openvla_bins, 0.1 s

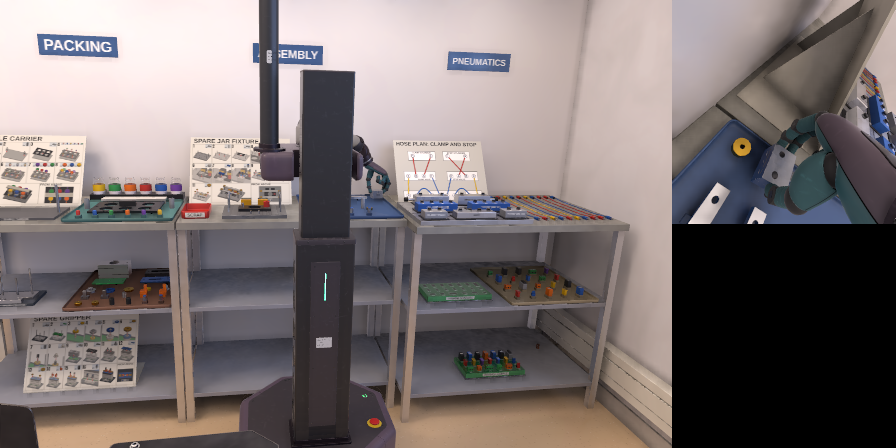R 183 -151 2269, -3 97 25, 97 -3 23, 43, tips 15 18 124, 24 75 125, 6 76 125, -10 41 57, -22 41 52. Base. Camera 472, 3 -97 -25

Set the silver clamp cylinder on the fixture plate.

120 113 122 128 117 125 74 128 128 128 128 128 128 128 128 128 128 129 127 128 128 128 128 128 128
